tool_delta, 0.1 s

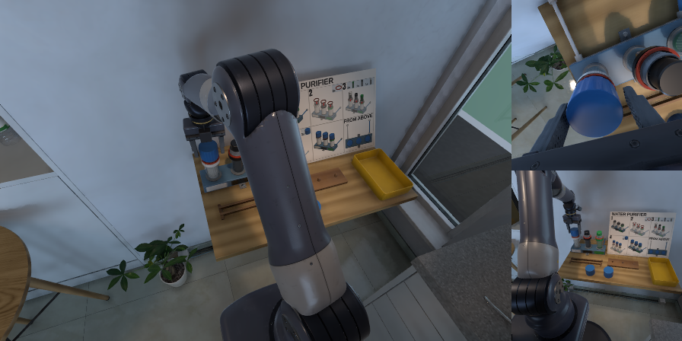R -146 558 552, 0 100 0, 98 0 21, 70. Base. Head -17 50. Camera 719, 0 76 65, 100 0 0

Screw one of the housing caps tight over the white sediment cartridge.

R500500500501500496500 B500500500
